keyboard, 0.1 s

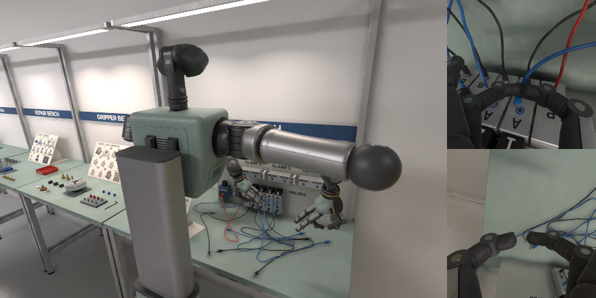R 351 574 765, 1 100 8, -99 0 14, 11, tips 0 -15 129, 23 103 129, 0 14 130, -23 103 129. L 107 685 1176, 34 94 6, -79 25 56, 0, tips 0 7 128, 23 -78 145, 0 -5 131, -23 -78 145. Base. Camera 793, -2 31 95, 100 5 0

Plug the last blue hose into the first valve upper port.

R> x1 L> a1 w4
